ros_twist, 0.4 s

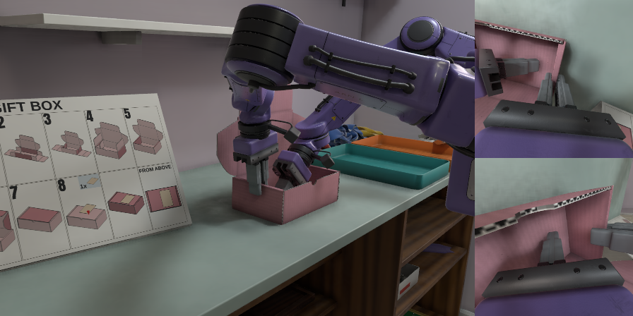R 524 65 815, 0 69 -72, 0 72 69, 0. L 525 126 870, 1 -16 -99, 1 99 -16, 12. Base. Camera -73 876 1166, 64 -73 -23, -75 -67 2

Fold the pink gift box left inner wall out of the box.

right_twist: {linear: {x: 0.000, y: 0.000, z: 0.000}, angular: {x: 0.00, y: 0.00, z: 0.00}}
right_gripper: {position: 0.000}
left_twist: {linear: {x: 0.000, y: 0.000, z: -0.002}, angular: {x: 0.02, y: 0.00, z: 0.01}}
left_gripper: {position: 0.009}
cmd_vel: {linear: {x: 0.000, y: 0.000}, angular: {z: 0.000}}
